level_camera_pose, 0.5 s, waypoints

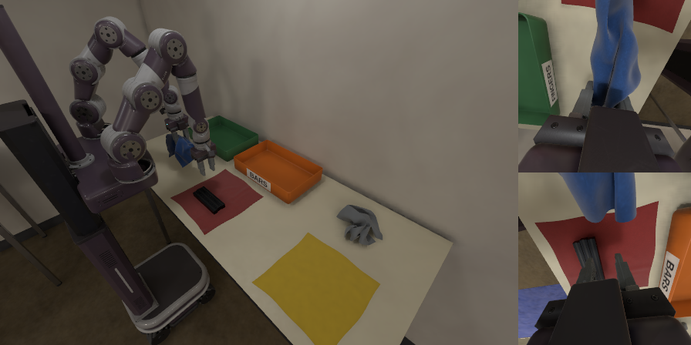R -241 644 838, -1 100 1, 72 0 69, 38. L -377 592 993, 0 100 0, -73 0 -68, 40. Base. Camera 760, -2 62 78, 100 3 0
R440661460499600501572500569038 L406648498500600500427500432040 B500500500

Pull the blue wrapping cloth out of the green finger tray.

L406648498500600500427500432034 B481511500
